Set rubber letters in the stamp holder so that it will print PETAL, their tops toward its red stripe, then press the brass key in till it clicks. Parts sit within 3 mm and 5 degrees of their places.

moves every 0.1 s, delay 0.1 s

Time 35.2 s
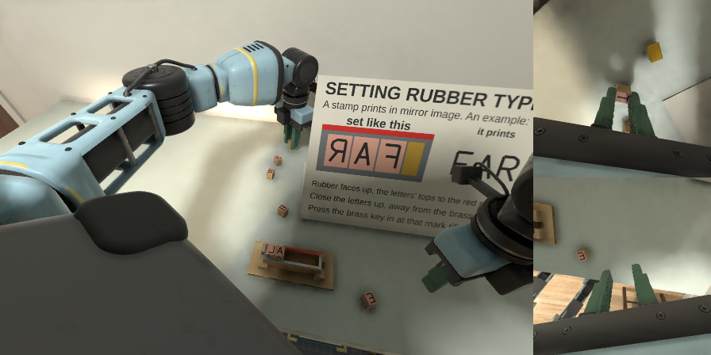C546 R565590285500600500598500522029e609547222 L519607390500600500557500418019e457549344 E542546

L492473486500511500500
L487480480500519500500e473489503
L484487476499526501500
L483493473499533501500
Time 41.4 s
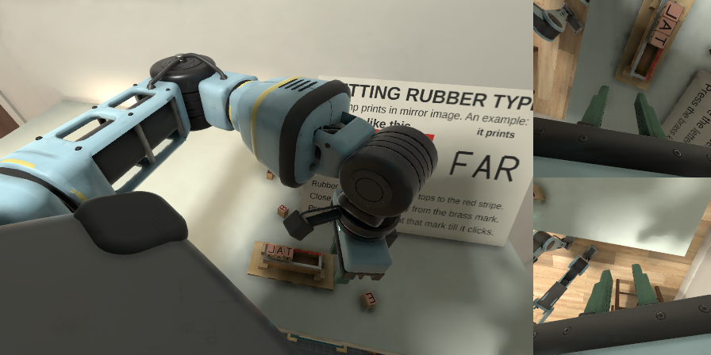C546 R586587252500600501598500522029e621547185 L536597291499600500498500600038e476545339 E542546

R533494447 L534514482500482499500
R533494448e493493433 L520515489500483499500
R531494451e488490438 L509512496500488499500
R529495456 L503507499500494500500
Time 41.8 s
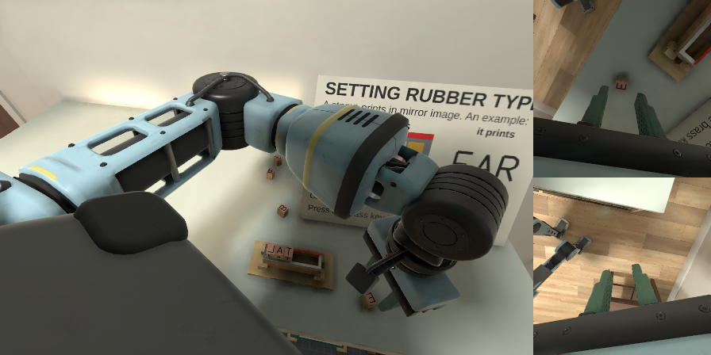C546 R600585230499600501598500522029e619544156 L546602285500600500475500597038e486549334 E542546

R522496466 L501504500
R514497477 L500502500
R507498489
R502500497
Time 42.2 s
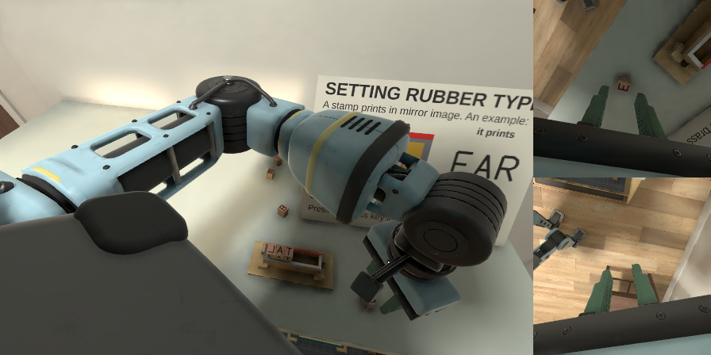C546 R607583219499600501597500522029e614543143 L546603285500600500473500596038e487549334 E542546

hold
R500500500
L500501500
L500505500
L499510500
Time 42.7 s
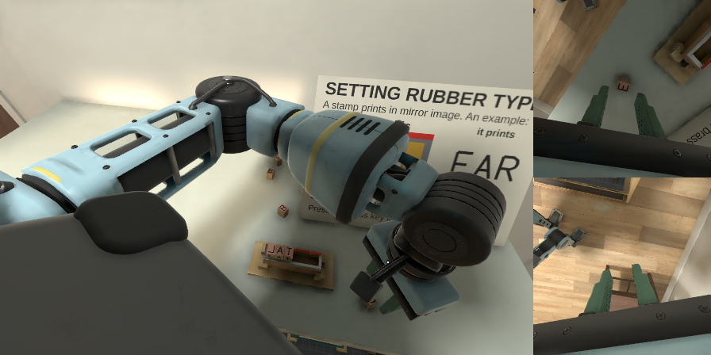C546 R607583219500600500598500522029e614543143 L546604285500600500474500596038e487550334 E542546

L499514500
L500514500500500500490
L500510500
L500506499
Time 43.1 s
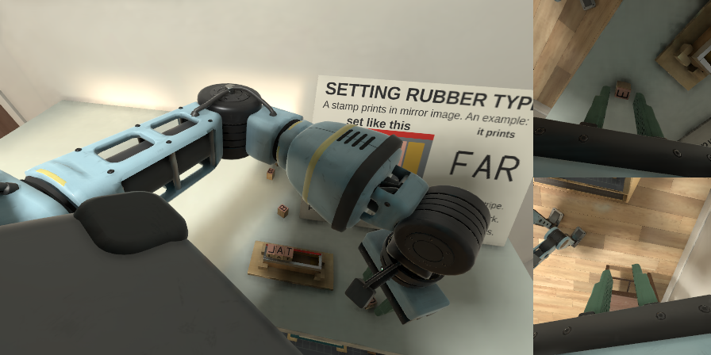C546 R607583219500600500598500522029e614543143 L546610285499600500474500596028e486553333 E542546

L500503500
L500501500
hold
L500500500500500500472
hold
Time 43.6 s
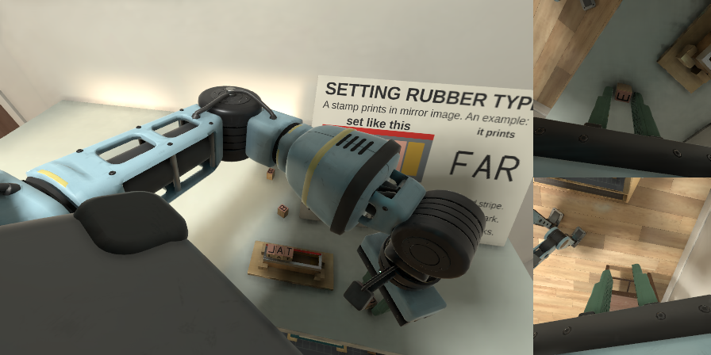C546 R607583219500600500598500522029e614543143 L546610285499600500474500596028e486553333 E542546

hold
hold
hold
hold
L500486500
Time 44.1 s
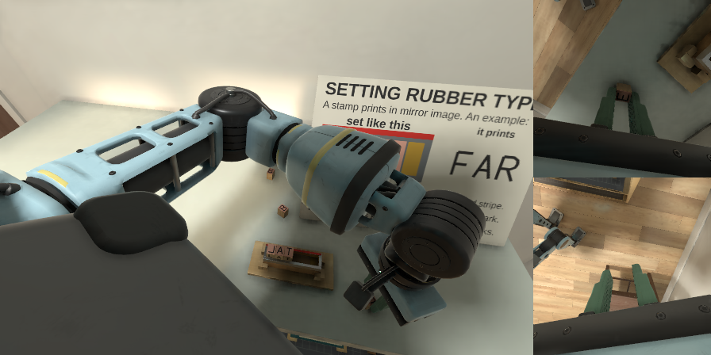C546 R607583219500600500598500522029e614543143 L546611285499600500474500596019e486553333 E542546

L497472501500502500500
L486466507500507500500e488478509
L472469515500513500500e474479515
L459477523500516500500e458486520
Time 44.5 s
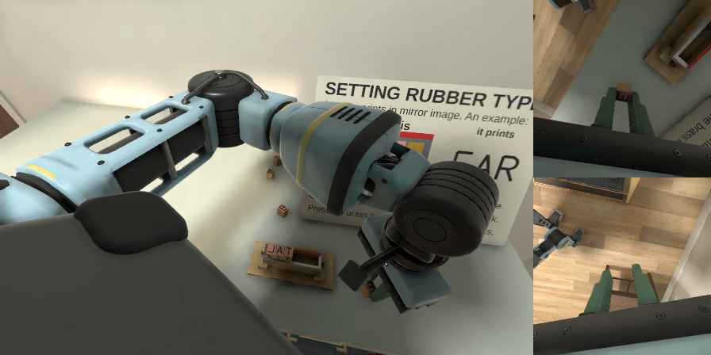C546 R607583219499600500598500522029e614543143 L540598288500600500484500599019e480546337 E542546

L451485527500518500500e448492520
L452495526500518501500e446497517
L459503521500517501500
L474511514500514501500
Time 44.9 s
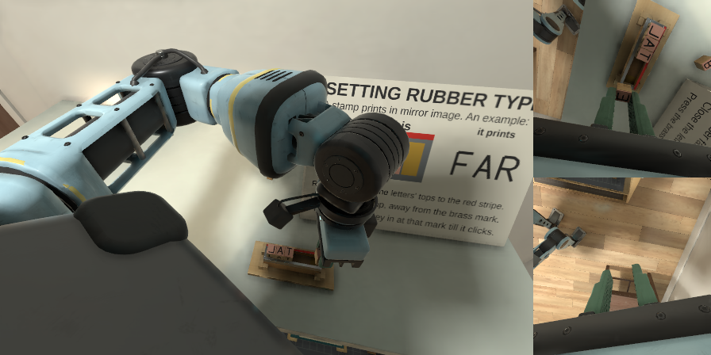C546 R607583219500600500598500522029e614543143 L522594298500600500507500600019e463544343 E542546

L488516507500509501500
L497514502500505500500
L500509500500502500500
hold
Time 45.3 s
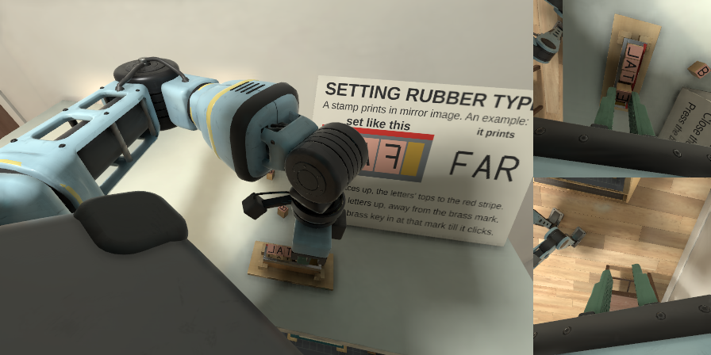C546 R607584219500600500598500522029e614543143 L517600301500600500519500598019e454547345 E542546

hold
L500500500
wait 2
L499501501
L499502502500499500500
L499505501
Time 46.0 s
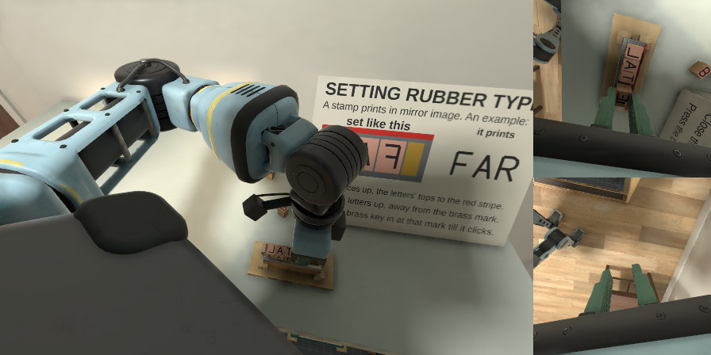C546 R607584219500600500598500522029e614543143 L517600301500600500519500598019e454548345 E542546

L499507501
L499507501
L498505501
L498503500
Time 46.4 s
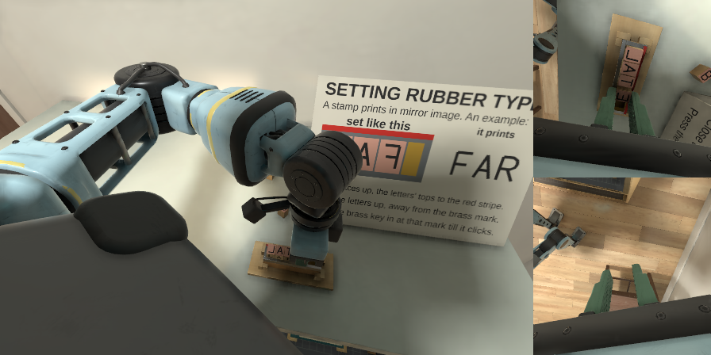C546 R607584219500600500598500522029e614543143 L517603301500600500518500598019e453549345 E542546

L498501500
hold
hold
hold
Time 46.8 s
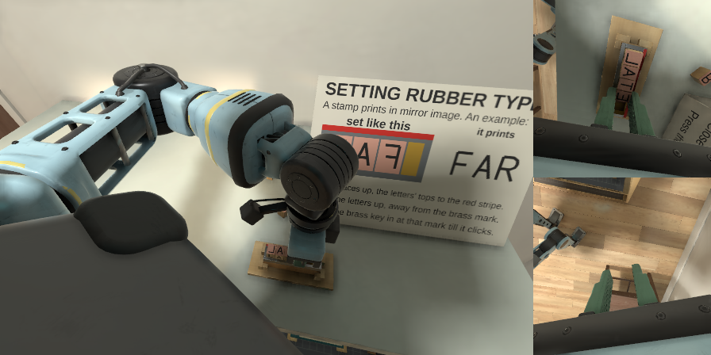C546 R607584219500600500598500522029e614543143 L516604301500600500518500598019e453549345 E542546

L500500500500500500514
L500500500500500500510
hold
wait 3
L500494500
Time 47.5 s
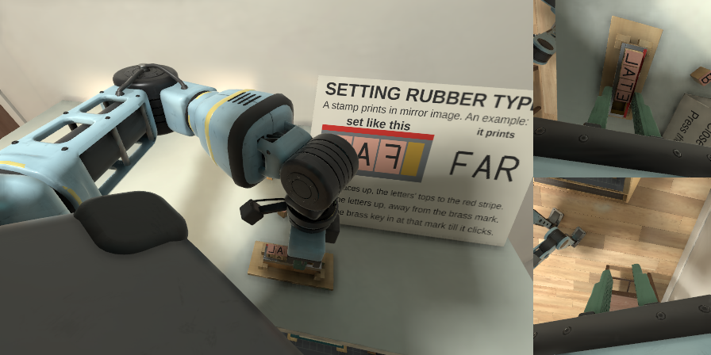C546 R607584219500600500598500522029e614543143 L516604301500600500518500598029e453549345 E542546

L500488500500500500509
L500481500
L500478500
L499482500
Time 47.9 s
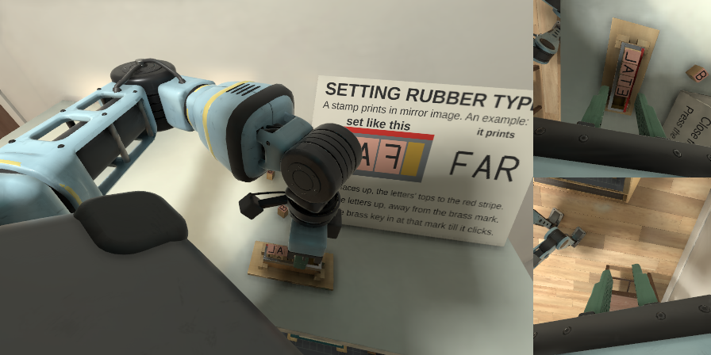C546 R607584219500600500598500522029e614543143 L516597301500600500518500598038e453546345 E542546

L499488500
L500494500
hold
hold
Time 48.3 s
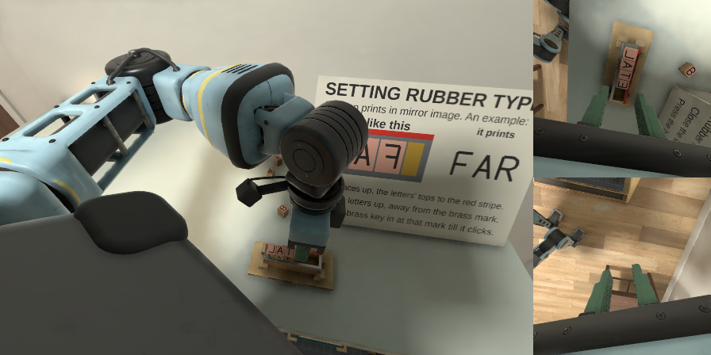C546 R607584219500600500598500522029e614543143 L516593301500600500518500598038e453544345 E542546

hold
R501499499 L500498500
R502493498e499499498 L500492500e500502499
R501484498e499495500 L500483500e500501497
R500477500501500499500e499490501 L501477500501500499500e500496496
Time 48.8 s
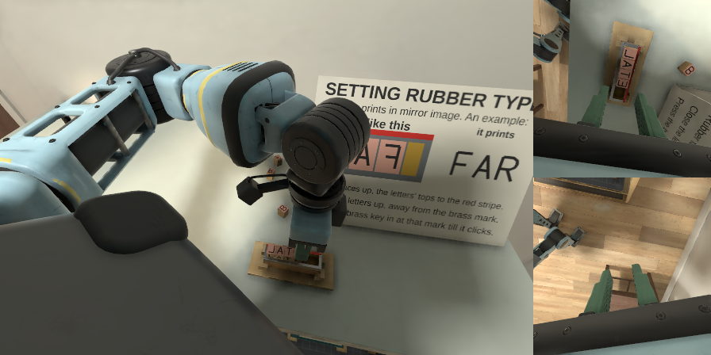C546 R608583219500600500598500522029e614544144 L516592302500600500518500598038e453546345 E542546

R500472501e500488503 L501473500e501491496
R500475500e500487503 L500475500e500489496
R500479500e499486502 L500479500e499487496
R500480500e498486502 L500480500e499486495
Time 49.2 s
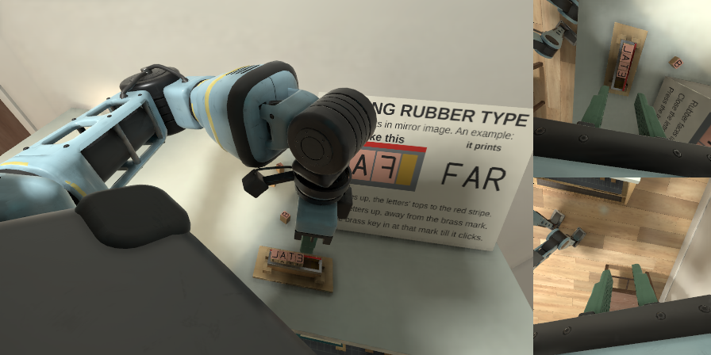C546 R610582221501600501598499522029e616548147 L519591304501600501518499598038e456551346 E542546

R500480500e498485501 L500479500e498485495
R500480500e497485501 L500480500e497485494
R500481500e497486502 L500482500e496485493
R500487500e496487501 L499487500e495487492
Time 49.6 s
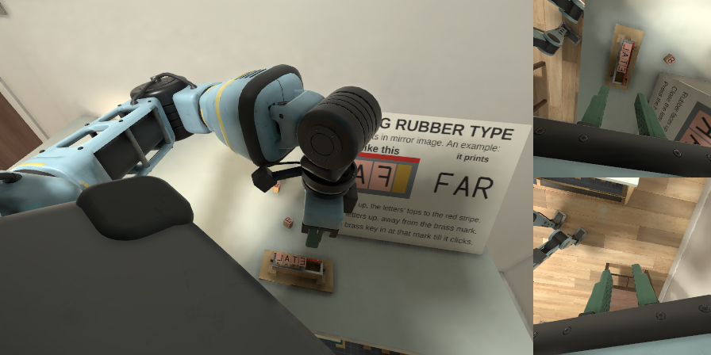C546 R613583224500600501598499522029e618552150 L521592307501600501518499598038e458555347 E542546

R500496500499500501500e497495501 L499496499499500501500e496497493
R500501500e498502502 L500501499e499504496
hold
hold
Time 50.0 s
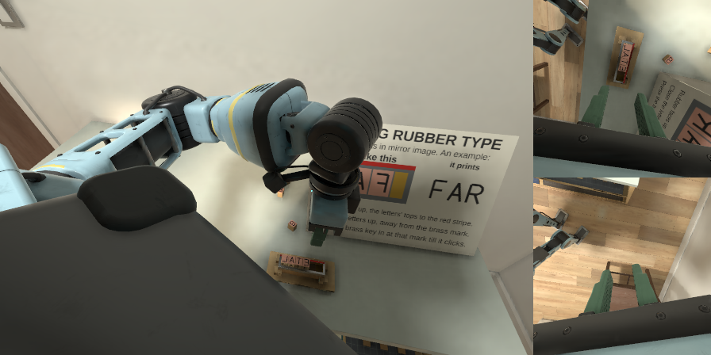C546 R616588228499600500598501522029e619558154 L524598310500600500518500598038e459561347 E542546

hold
L497499501
L487502506500497500500e483490504
L474504512500492500500e466487506
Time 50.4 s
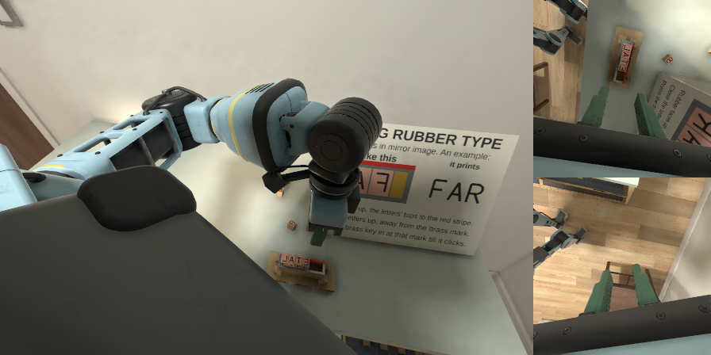C546 R616588228500600500598500522029e619558154 L523597311500600500518500598038e456560348 E542546

R499499500 L460505518500484500500e450492503
L452507520500476500500
L450507521500468500500
L451507521500462500500
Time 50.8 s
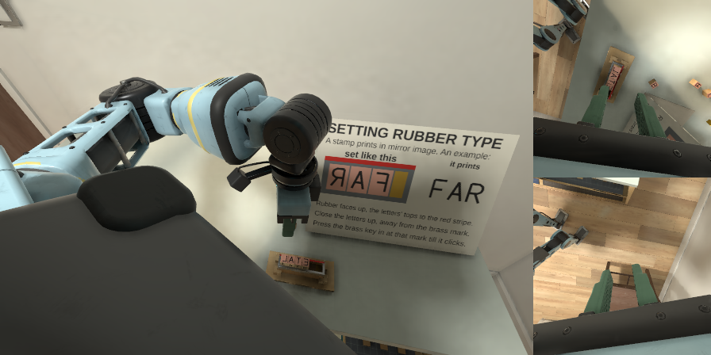C546 R616588227500600501598500522029e619557154 L505600318500600500489500599038e432557347 E542546

L451507522501458501500
L451507523501457501500
L450508523500456500500
L449508522500456500500
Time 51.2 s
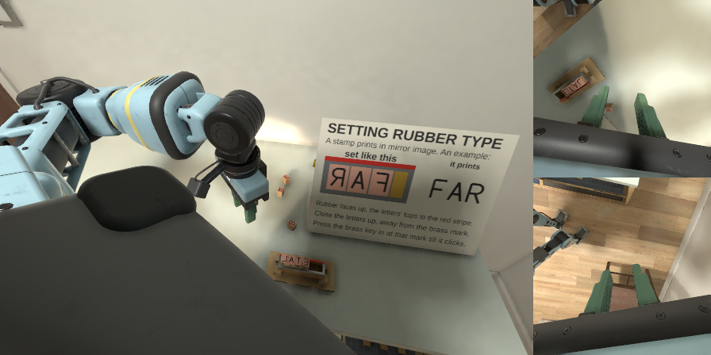C546 R616588227499600501598500522029e619557154 L484603328500600500433499574038e405552337 E542546

L448508521501457500500
L447508521501456501500
L448509519501456501500
L449509518501457500500
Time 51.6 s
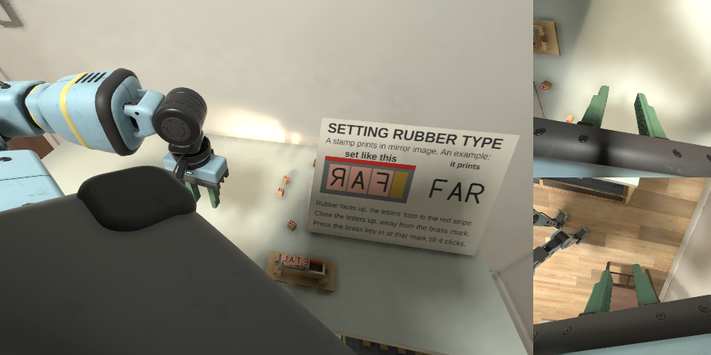C546 R616588227499600501598500522029e619557154 L464606336499600501403499525038e389543325 E542546

L448508517501457500500e473477461
L447507516501456500500e477480462
L448506515501457500500e482483466
L448506516501457500500e487485470
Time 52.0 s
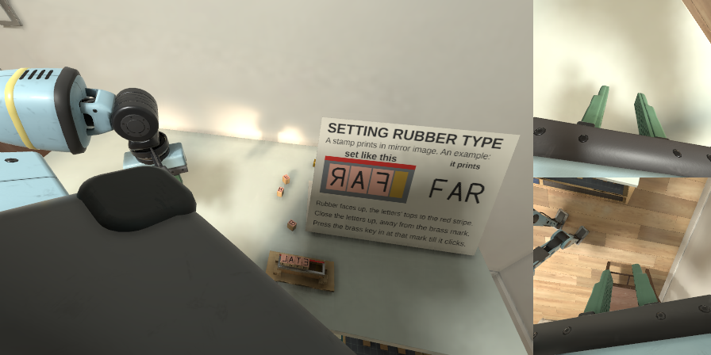C546 R616587227500600501598500522029e619557154 L438610344499600501412499452038e375531305 E542546

L448506516501456500500e490488474
L449506516501456500500e492491478
L448505516502457500500e494493481
L447507515501457500500e496495485
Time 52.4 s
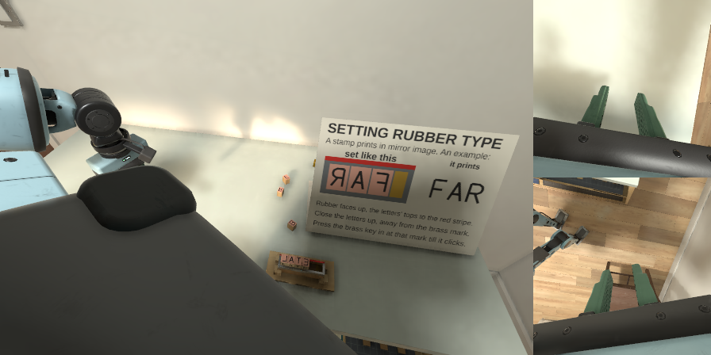C546 R616588227500600501598500522029e619557154 L416613351498600501460501408038e371527295 E542546

L447507515501456500500e497497489
L447507516501457500500e497500493
L448507516502458500500
L449507516502460500500
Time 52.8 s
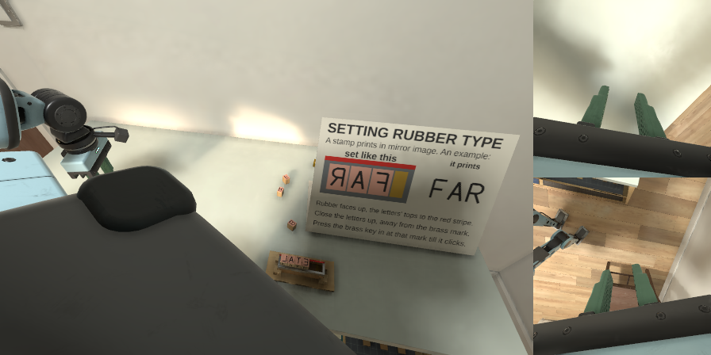C546 R616587227500600501598500522029e619557154 L396616356498600501516502401038e370527292 E542546

L451508514501466500500
L454508514501472500500
L464506511501481500500
L475503508501489500500
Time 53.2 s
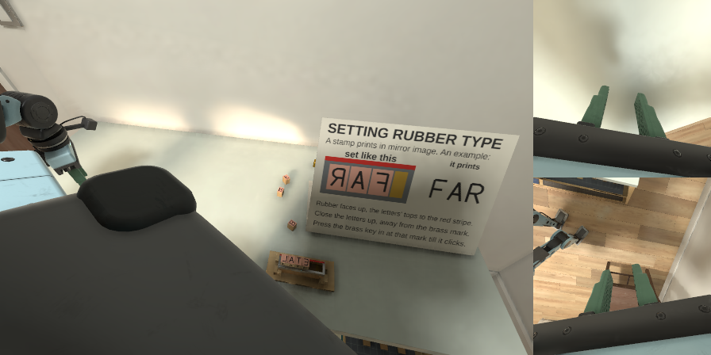C546 R616588227500600501598500522029e619557154 L372620364497600502567503426038e371529294 E542546

L487501504
L496500501500499500500
L500500500
hold
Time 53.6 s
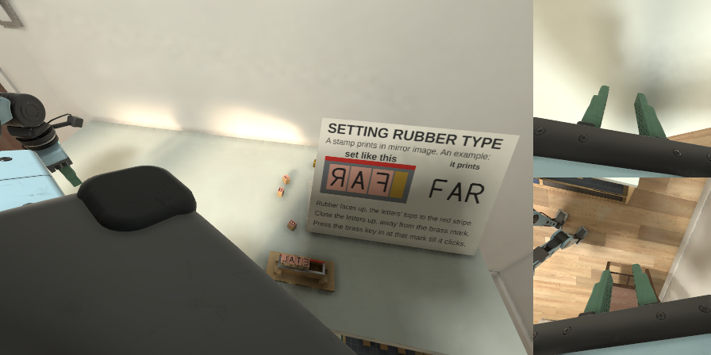C546 R616588227500600501598500522029e619557154 L368620365498600502572503430038e371530295 E542546

hold
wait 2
Le503492504
Le507485509
Le508483510
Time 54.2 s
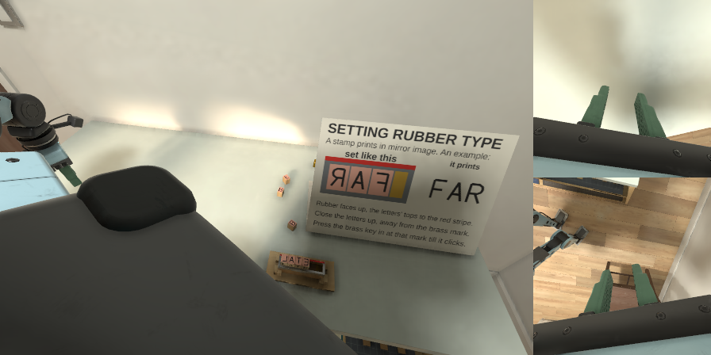C546 R616588227500600501598500522029e619557154 L368620365498600502572503430038e371529296 E542546

Le508485510
Le509485510
Le510486511
Le509487510
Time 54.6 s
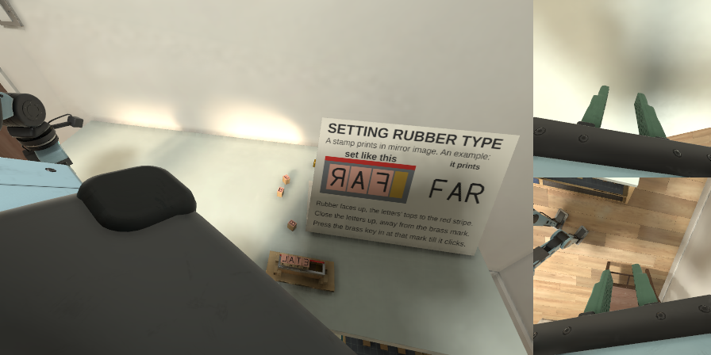C546 R616588227500600500598500522029e619557154 L368620365498600502571503430038e376520301 E542546

Le509488510
Le510489511
Le511489511
Le511490511
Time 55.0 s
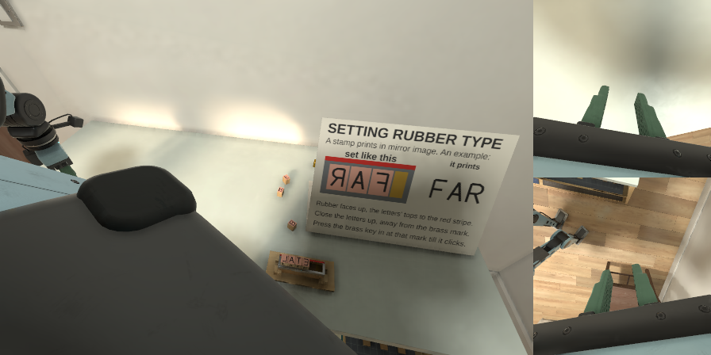C546 R616588227500600500598500522029e619557154 L368620365498600502572503430038e380515306 E542546

Le511491511
Le511491510
Le511492510
Le511493511
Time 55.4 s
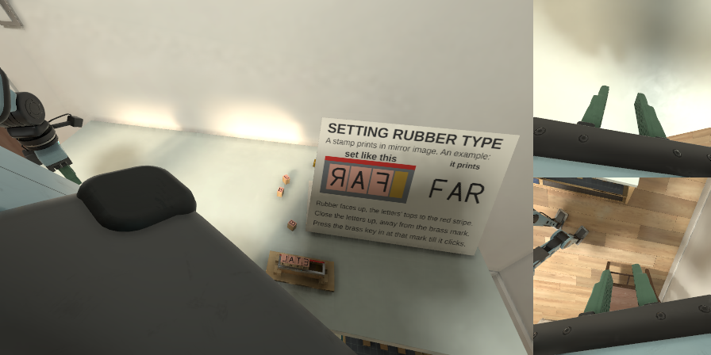C546 R616588227500600501598500522029e619557154 L368620365498600502572503430038e385511311 E542546

Le510494510
hold
hold
hold
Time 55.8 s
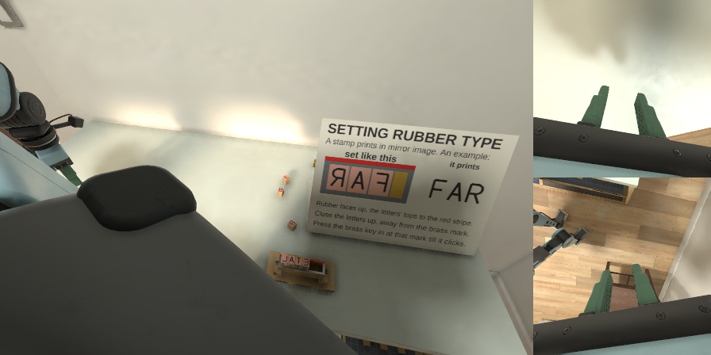C546 R616588228500600501598500522029e619557154 L368620365498600502572503430038e388510313 E542546

hold
B502499492
B507495478
B511491462
B515488449
